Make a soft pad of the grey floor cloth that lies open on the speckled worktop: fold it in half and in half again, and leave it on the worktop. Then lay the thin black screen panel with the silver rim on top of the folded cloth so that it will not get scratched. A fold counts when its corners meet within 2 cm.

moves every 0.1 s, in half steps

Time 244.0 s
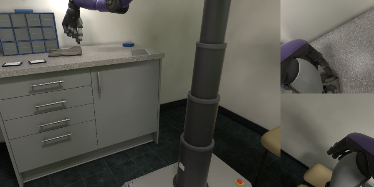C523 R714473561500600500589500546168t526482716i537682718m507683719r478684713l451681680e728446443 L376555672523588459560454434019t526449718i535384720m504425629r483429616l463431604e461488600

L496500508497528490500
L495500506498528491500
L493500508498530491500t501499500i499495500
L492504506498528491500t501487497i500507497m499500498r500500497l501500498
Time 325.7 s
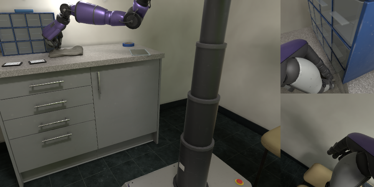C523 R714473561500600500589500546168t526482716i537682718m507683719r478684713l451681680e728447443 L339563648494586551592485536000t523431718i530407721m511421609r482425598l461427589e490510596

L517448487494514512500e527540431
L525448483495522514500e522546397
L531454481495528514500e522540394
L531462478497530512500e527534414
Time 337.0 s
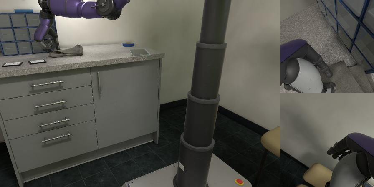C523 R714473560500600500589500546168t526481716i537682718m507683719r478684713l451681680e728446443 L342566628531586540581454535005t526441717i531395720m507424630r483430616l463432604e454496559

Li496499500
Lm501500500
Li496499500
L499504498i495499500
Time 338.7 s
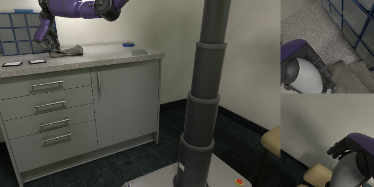C523 R714473560500600500589500546168t526481716i537682718m507683719r478684713l451681680e728446443 L344567623531586540581454536006t526441717i527395719m511424630r483430616l463432604e454496548

hold
hold
Li496497501
L496502498
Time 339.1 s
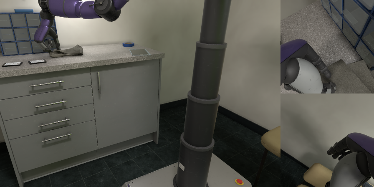C523 R714473560500600500589500546168t526481716i537682718m507683719r478684713l451681680e728446443 L344566623532586541581453535006t526441717i527394719m511424630r483430616l463432604e454496547

L496500498
L497492502i496498500
L498480507503500500500
L498476517505498504500
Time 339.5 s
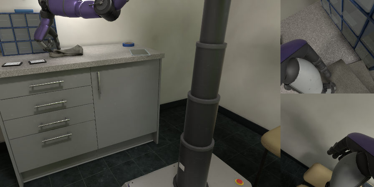C523 R714473560500600500589500546168t526481716i537682718m507683719r478684713l451681680e728446443 L345564624532585541581453535007t526441717i527393720m511424630r483430616l463432604e454496547

L500478526508494507500i498501499
L501484537513490510500i500502499
L504492548519486515500
L503498553522486518500
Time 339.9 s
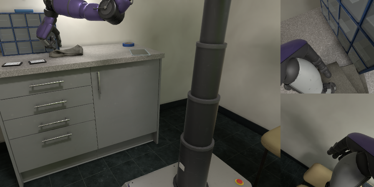C523 R714473560500600500589500546168t526481716i537682718m507683719r478684713l451681680e728446443 L345560632521584551582457537006t526441717i527395719m511424630r483430616l463432604e461502548

L503500553522486518500
L500500548518488514500
L500502543515490509500
L497504538509494505500
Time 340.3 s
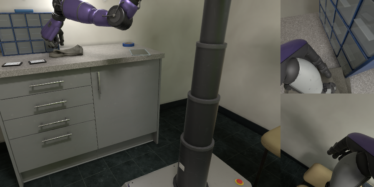C523 R714473560500600500589500546168t526481716i537682718m507683719r478684713l451681680e728446443 L344560643507578562583461539006t526441717i527395719m511424630r483430616l463432604e471510551

R496498498 L493506533i501500500m499500500
L490506530501500502500
L491506525
L495502514
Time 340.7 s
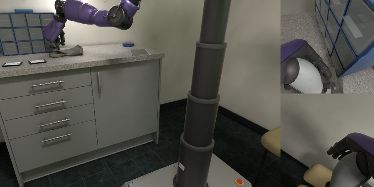C523 R714473560500600500589500546168t526481716i537682718m507683719r478684713l451681680e728446443 L343561650505577564584462539005t526441717i528396719m510424630r483430616l463432604e471509556

L497500502
L499500498501498502500
hold
hold
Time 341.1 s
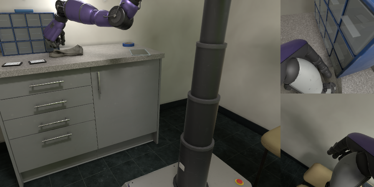C523 R714473560500600500589500546168t526481716i537682718m507683719r478684713l451681680e728446443 L343561651504577564584462540005t526441717i528396719m510424630r483430616l463432604e471510556

L491512505
L489522509
L490526510m499500500
L490522510
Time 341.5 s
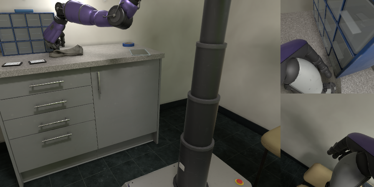C523 R714473560500600500589500546168t526481716i537682718m507683719r478684713l451681680e728446443 L342565653505577564584462539005t526441717i528396719m510424630r483430616l463432604e470509558

L491518507
L491514505i500499500
L490510500
L488506497
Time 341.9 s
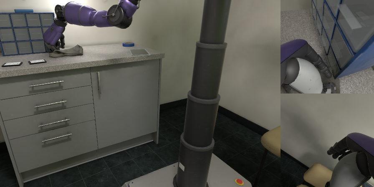C523 R714473560500600500589500546168t526481716i537682718m507683719r478684713l451681680e728446443 L340568654505577564584462539005t526441717i529396719m509423630r483430616l463432604e469508559

L488504494i499498501
L488502494i498498501
L488502494i498497501
L488502494i497497501m501500500
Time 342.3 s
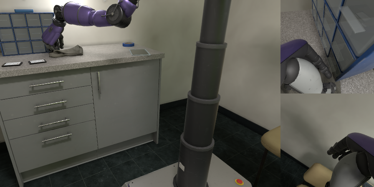C523 R714473560500600500589500546168t526481716i537682718m507683719r478684713l451681680e728446443 L338568653505577564584462539005t526441717i528397719m509424630r483430616l463432604e468507559

L488504494i497496501
L488504494m501500500
L488502494i498494501
L488502494
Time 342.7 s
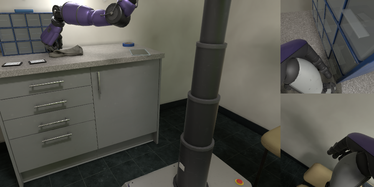C523 R714473560500600500589500546168t526481716i537682718m507683719r478684713l451681680e728446443 L337568652505577564584462539004t526441717i528398719m511424630r483430616l463432604e467506559

Li497493501
L493502498
Li497493501
hold
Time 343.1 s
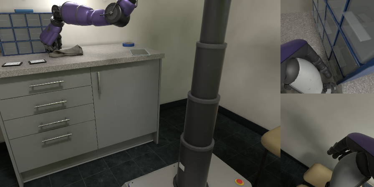C523 R714473560500600500589500546168t526481716i537682718m507683719r478684713l451681680e728446443 L336568652504577564584462540005t526441717i527396719m511423630r483430616l463432604e466506559

Li497493501
L498504501
L498504504i497493502
L501504507
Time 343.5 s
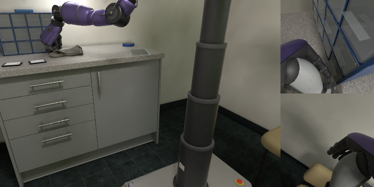C523 R714473560500600500589500546168t526481716i537682718m507683719r478684713l451681680e728446443 L336568652504577564584462540006t526441717i527395719m511423630r483430616l463432604e466506559

L503504510
L503504510i498495501
L502500509
L501496504i498497500
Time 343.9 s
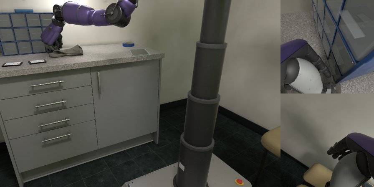C523 R714473560500600500589500546168t526481716i537682718m507683719r478684713l451681680e728446443 L337567653504577564584463540007t526441717i527392720m511423630r483430616l463432604e467506560

L503490498500502500500i498498500
L504484489i498500500
L506480478i500502499
L507478469i500503499
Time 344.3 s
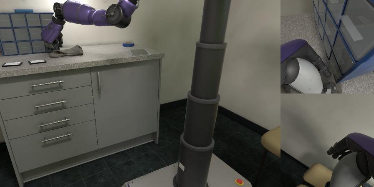C523 R714473560500600500589500546168t526481716i537682718m507683719r478684713l451681680e728446443 L338564651503577563584464541008t526441717i527392720m511423630r483430616l463432604e468507557

L509474463i500503499
L510472457i500501500
L508474458
L507480467
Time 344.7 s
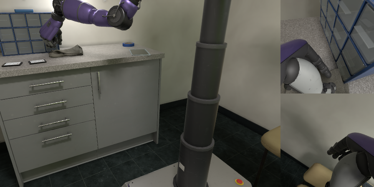C523 R714473560500600500589500546168t526481716i537682718m507683719r478684713l451681680e728446443 L341557642502577563584464541006t526441717i527394720m511424630r483430616l463432604e471510551

L502490480
hold
hold
hold
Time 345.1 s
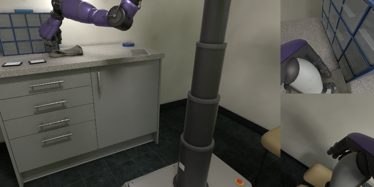C523 R714473560500600500589500546168t526481716i537682718m507683719r478684713l451681680e728446443 L341556640504577564584463540006t526441717i527394720m511424630r483430616l463432604e471510549

hold
L497498500
L497498500
Lm499500500
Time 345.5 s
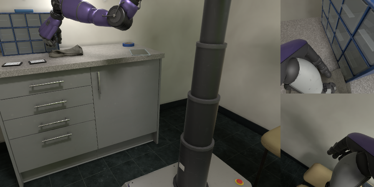C523 R714473560500600500589500546168t526481716i537682718m507683719r478684713l451681680e728446443 L341556640504577564584463540006t526441717i527394720m511424630r483430616l463432604e471510549

Li501500500
hold
Lt500501501i500499500
L489506493493498501500t500510501i499491500
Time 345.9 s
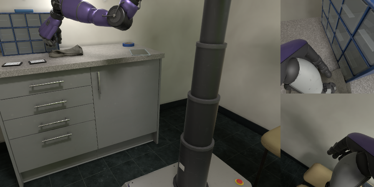C523 R714473560500600500589500546168t526481716i537682718m507683719r478684713l451681680e728446443 L341556640504577564584463540006t526441717i528395720m510424630r483430616l463432604e471510549

L478514484480498503500t500513500i499487500
L470518480474498505500i499489500
L468518479471496505500
L470520478471496505500i500498500m499500500
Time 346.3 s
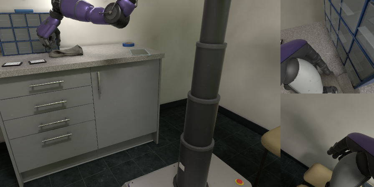C523 R714473560500600500589500546168t526481716i537682718m507683719r478684713l451681680e728446443 L336560635501587549584473547025t526454718i528383720m510423630r483430616l463432604e465506551

L471516482475496507500
L480512488482498506500
Li500499500m499501500
hold
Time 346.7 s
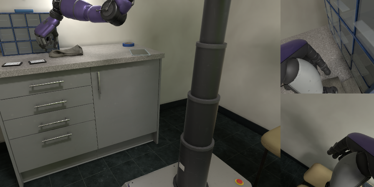C523 R714473560500600500589500546168t526481716i537682718m507683719r478684713l451681680e728446443 L332563632497593538584482551025t526454717i528383720m509423631r483430616l463432604e462503553

Li500499500m498501499
Li501499500m498500499
Li501499500
Li502499500
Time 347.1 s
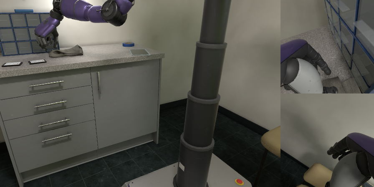C523 R714473560500600500589500546168t526481716i537682718m507683719r478684713l451681680e728446443 L332563632496593538584482551025t526454717i530383720m508424630r483430616l463432604e462503553

L497504500i502499500m499500500
hold
Lm499500500
Lm499500500
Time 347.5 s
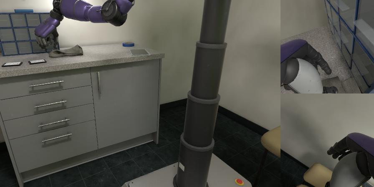C523 R714473560500600500589500546168t526481716i537682718m507683719r478684713l451681680e728446443 L332563632496593538584482551025t526454717i533382720m507424630r483430616l463432604e462503553

hold
L497504500499500498500t500505500i500495500m499500500
L496512498502502496500
L496520498504506495500i500495500m499500500
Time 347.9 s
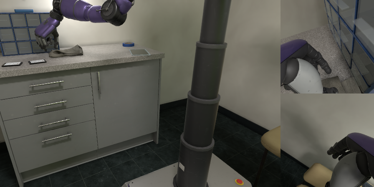C523 R714473560500600500589500546168t526481716i537682718m507683719r478684713l451681680e728446443 L332564632497593538584482551029t526457718i533380720m506424630r483430616l463432604e462503553

L496520495i500498500
L498518497502502499500m499500500
L499516498
L497514500
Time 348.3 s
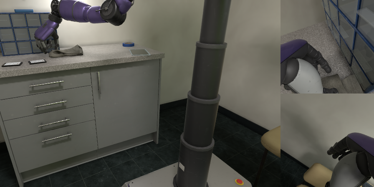C523 R714473560500600500589500546168t526481716i537682718m507683719r478684713l451681680e728446443 L332568631501592539585478548033t526459717i534377720m505424630r483430616l463432604e461502552

L497508500m499500500
L497504500t501498500i499501500
L499502498499500498500
L500500500500500497500t500495500
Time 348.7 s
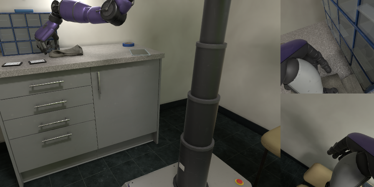C523 R714473560500600500589500546168t526481716i537682718m507683719r478684713l451681680e728446443 L332569631501592539585479548031t526458717i534377720m505424630r483430616l463432604e461503553

L501502502m499500500
L501502502502498496500t500496500i500506499
L501502502i500501499r500500499
L501502502500500497500t501489498i501509498m499500495r500499495l500499496
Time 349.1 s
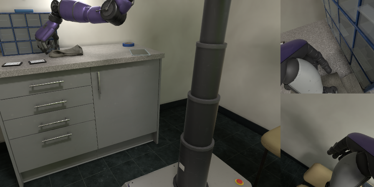C523 R714473560500600500589500546168t526481716i537682718m507683719r478684713l451681680e728446443 L333569632502592540584476549025t526453717i535380719m504424629r483430615l463432604e461502553

L501500502t502479495i502517496m499501494r500500495l501500495
L501498502500500500500t499499501i497496501m500500502r500500502l500500501
L502498503498498501500t499504502i495498502m502499505
L502498503t498507503i494499502m503499505r500500504
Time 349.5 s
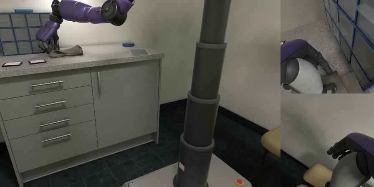C523 R714473560500600500589500546168t526481716i537682718m507683719r478684713l451681680e728446443 L335569632502592540584477550017t526446717i534381719m505425628r483430615l463431603e462503554

L502498503498500504500t500499501i496507500m503499502
L502498503495502506500t500496500i497510499
L504498502496500508500i497500499m502499501
L505498504496500508500t501490498i499506498m501499497r500499497l501500497
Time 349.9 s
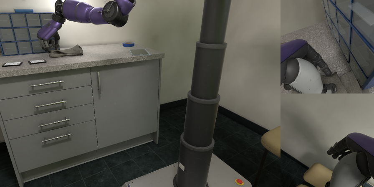C523 R714473560500600500589500546168t526481716i537682718m507683719r478684713l451681680e728446443 L335568633497593537584482550012t526444718i530388719m508425629r483430616l463431604e464505553

L504500502496500505500t500497500i498502500m501499501r499500500l501500500
L502500503498500504500t500498500i499507501r500500501
L502500503498500504500t499500501i499507501m501500502
L504500502498500504500t499497500i499504500
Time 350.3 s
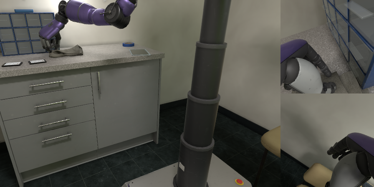C523 R714473560500600500589500546168t526481716i537682718m507683719r478684713l451681680e728446443 L336568634493594535585488551005t527440717i529394720m510424630r483430616l463431604e467507553

L504500502t500497500i500505500
L502500503498500501500t500496500i499505500
L502500503498500501500t500497500i500505500
L502500503498498501500t500496500i500506500
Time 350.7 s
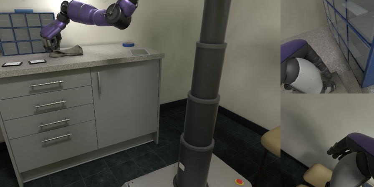C523 R714473560500600500589500546168t526481716i537682718m507683719r478684713l451681680e728446443 L338567634491594533585490552000t526435718i528399720m510424630r483430616l463431604e468508553

L501502502t500496500i501506500
Li501506500
Lt500496500i501507499
Lt500496500i501507499
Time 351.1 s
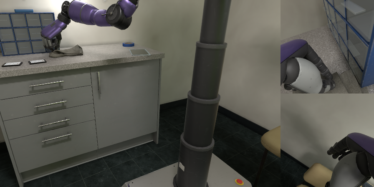C523 R714473560500600500589500546168t526481716i537682718m507683719r478684713l451681680e728446443 L338567635490594533585491552000t527431718i529406720m510424630r483430616l463431604e469508553

Lt500496500
Lt500495500i501505499
Lt500494499i500504499
hold
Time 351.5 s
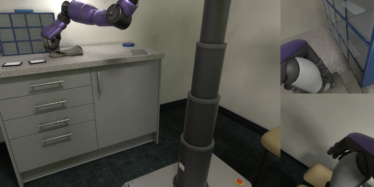C523 R714473560500600500589500546168t526481716i537682718m507683719r478684713l451681680e728446443 L338567635490594533585490552000t526429719i529408720m510424630r483430616l463431604e468508553

Lt501484494i502516494m501500497r500500497l500500498
Lt503472489i505529489m501501494r500500495l500500495
Lt504463485i507537484r500500495l501499495
Lt504464485m500500494r500500495l501499496
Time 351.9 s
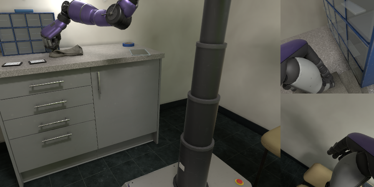C523 R714473560500600500589500546168t526481716i537682718m507683719r478684713l451681680e728446443 L338567635490594533585490552000t526428718i529409720m511425624r483430611l463431600e468508553

Lm500500494r500499495l501499496
Lm500500494r500499495l501499496
Lm500500495r500499495l501499496
Lm500500495r499499495l500499496
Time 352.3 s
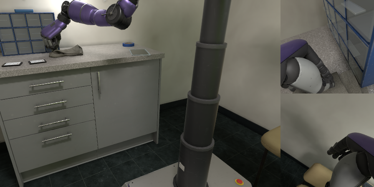C523 R714473560500600500589500546168t526481716i537682718m507683719r478684713l451681680e728446443 L338567635490594533585490552000t526428718i529409720m511424617r483429605l463429595e468508553

Lm500500495r499499495l500499496
L499500498m500499496r499499495l500499496
Lm500498497r500498497l500499497
L497500500m500498498r500498498l500499498
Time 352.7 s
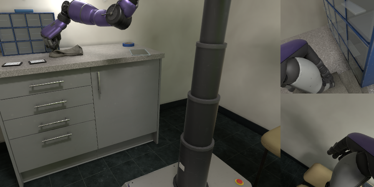C523 R714473560500600500589500546168t526481716i537682718m507683719r478684713l451681680e728446443 L338567635490594533585490552000t526428718i529409720m511423612r483428599l462428590e469508553

Lm500498498r499497498l500499499
hold
Lr499498499
hold
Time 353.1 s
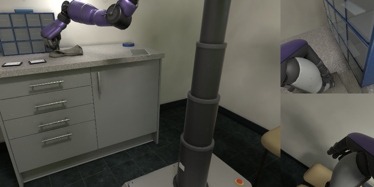C523 R714473560500600500589500546168t526481716i537682718m507683719r478684713l451681680e728446443 L338567635490594533585490552000t526428718i529409720m511421610r482425598l461427589e468508553

hold
hold
hold
hold
